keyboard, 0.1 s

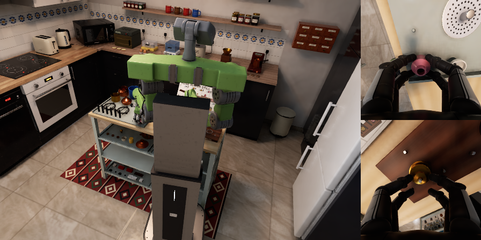R 123 1045 1454, 0 100 1, 57 0 -82, 31, tips 18 -23 146, 18 24 147, -18 23 146, -18 -24 147. L -261 1080 1493, 0 100 0, 50 0 86, 16, tips 19 16 146, 18 -17 146, -18 -17 146, -18 17 146. Base. Camera 1109, 3 58 82, 100 -6 0

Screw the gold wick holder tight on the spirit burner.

R> d3 s3 q12 x1 L> x15 middle 0 0 1 ring 0 0 1
